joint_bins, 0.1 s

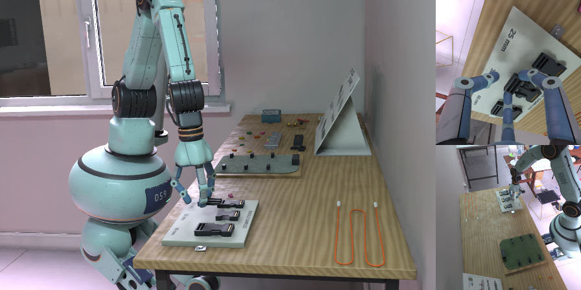R joints 38 20 114 16 37 -67, 338 -269 55, 5 2 -100, 96 29 5, 41, tips 0 -27 147, 26 14 147, -26 14 147. Torso joints 184. Base. Camera 989 -1335 482, -47 85 -23, 88 47 -5

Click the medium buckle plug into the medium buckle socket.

130 132 125 129 127 125 46 128 128 128 128 128 128 128 128 128 128 128 128 128
